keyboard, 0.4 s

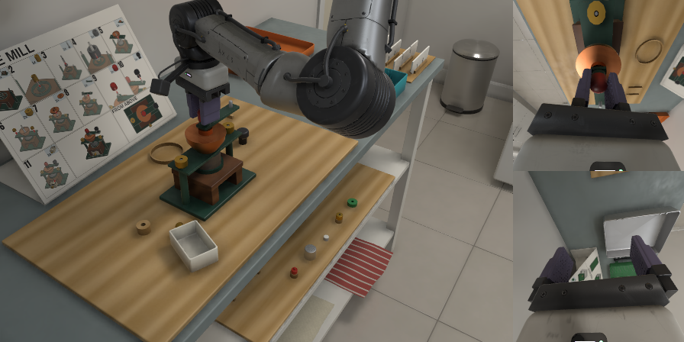R -496 300 600, 0 100 0, 85 0 -53, 94. L -99 483 822, 0 100 0, -67 0 74, 25. Base. Camera 1526, 0 60 80, 100 0 0

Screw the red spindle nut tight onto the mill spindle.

L> r1 z21
